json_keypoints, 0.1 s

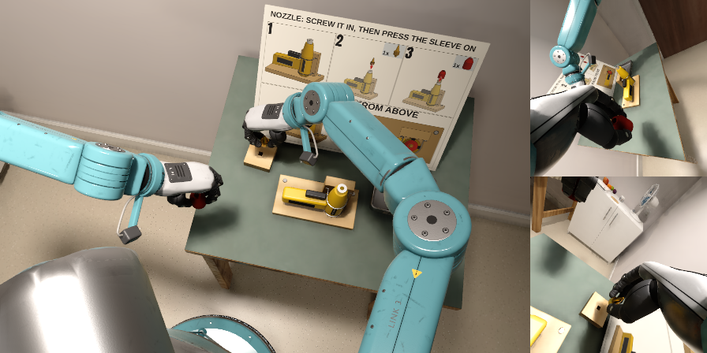R 550 2 105, 0 0 -100, 4 100 0, 10, tips 15 33 124, 24 57 124, 6 59 124. L 371 69 179, 0 0 -100, -64 77 0, 19, tips 15 -28 124, 23 -63 126, 7 -63 125. Base. Camera 157 -124 975, 34 11 -93, 31 -95 0
{"right": {"points": [549.2, 2.8, 224.6, 549.2, -12.6, 104.7, 550.4, 17.3, 104.6], "thumb": [15.4, 33.1, 123.6], "index": [24.1, 57.3, 124.5], "middle": [5.6, 58.7, 124.4]}, "left": {"points": [371.1, 69.4, 299.5, 358.4, 84.6, 179.5, 383.7, 54.3, 179.5], "thumb": [15.3, -28.4, 124.1], "index": [23.4, -63.3, 125.6], "middle": [6.8, -62.5, 125.3]}, "base": [0.0, 0.0, 0.000]}

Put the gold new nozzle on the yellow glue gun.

{"right": {"points": [537.4, -27.4, 242.4, 540.5, -37.6, 122.5, 533.7, -18.8, 122.4], "thumb": [15.4, 44.1, 120.1], "index": [22.9, 52.2, 122.6], "middle": [5.5, 53.8, 122.4]}, "left": {"points": [371.3, 69.5, 299.4, 363.4, 78.9, 179.4, 379.1, 60.2, 179.4], "thumb": [17.4, -48.5, 117.3], "index": [21.7, -52.6, 122.3], "middle": [6.1, -53.7, 121.7]}, "base": [0.0, 0.1, 0.000]}
